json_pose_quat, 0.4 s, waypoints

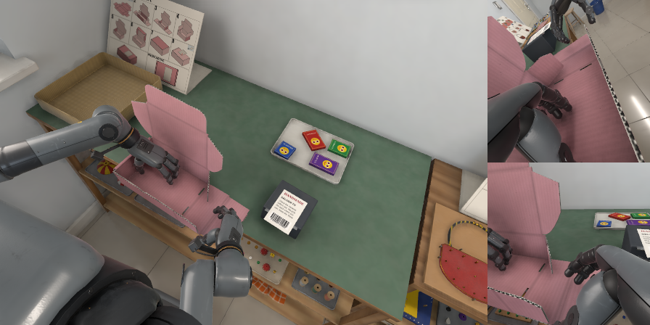R 355 -112 54, 11 63 -77, 99 -17 1, 70, tips 17 4 123, 27 90 125, 6 90 125, -16 90 121. L 450 124 18, 1 -2 -100, -16 99 -2, 84, tips 17 4 123, 28 -96 125, 6 -96 125, -17 -97 121. Base. Camera 90 -268 773, 56 18 -81, 39 -92 7
{"right": {"position": [0.355, -0.112, 0.054], "rotation": [0.218, -0.718, -0.607, -0.264], "gripper": 0.070, "thumb": [0.017, 0.004, 0.123], "index": [0.027, 0.090, 0.125], "middle": [0.006, 0.090, 0.125], "ring": [-0.016, 0.090, 0.121]}, "left": {"position": [0.450, 0.124, 0.018], "rotation": [0.004, -0.079, 0.997, -0.009], "gripper": 0.084, "thumb": [0.017, 0.004, 0.123], "index": [0.028, -0.096, 0.125], "middle": [0.006, -0.096, 0.125], "ring": [-0.017, -0.097, 0.121]}, "base": [0.000, 0.000, 0.000]}

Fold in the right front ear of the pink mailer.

{"right": {"position": [0.361, -0.085, 0.054], "rotation": [0.202, -0.777, -0.511, -0.308], "gripper": 0.081, "thumb": [0.017, -0.004, 0.123], "index": [0.028, 0.097, 0.125], "middle": [0.006, 0.098, 0.125], "ring": [-0.017, 0.097, 0.121]}, "left": {"position": [0.450, 0.125, 0.006], "rotation": [-0.003, -0.079, 0.997, -0.005], "gripper": 0.083, "thumb": [0.017, -0.001, 0.124], "index": [0.029, -0.096, 0.125], "middle": [0.006, -0.103, 0.126]}}
